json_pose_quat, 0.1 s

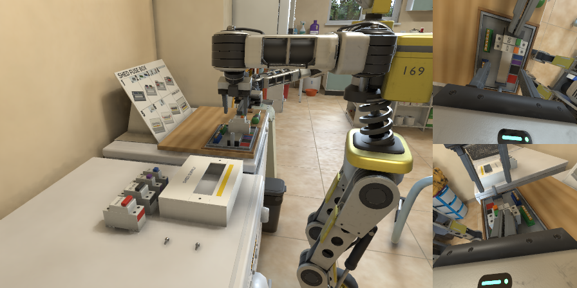R 440 -92 951, 3 93 -36, 100 -3 1, 3. L 430 -3 980, 4 -24 -97, -99 -16 0, 60. Base. Camera 100 948 1277, 36 -85 -39, -92 -39 -1
{"right": {"position": [0.440, -0.092, 0.951], "rotation": [0.392, -0.590, -0.577, -0.406], "gripper": 0.003}, "left": {"position": [0.430, -0.003, 0.980], "rotation": [0.079, 0.757, -0.642, 0.093], "gripper": 0.060}, "base": [0.000, 0.000, 0.000]}

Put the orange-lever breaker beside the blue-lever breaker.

{"right": {"position": [0.440, -0.093, 0.946], "rotation": [0.390, -0.593, -0.579, -0.401], "gripper": 0.006}, "left": {"position": [0.429, -0.032, 0.971], "rotation": [0.082, 0.756, -0.642, 0.097]}}
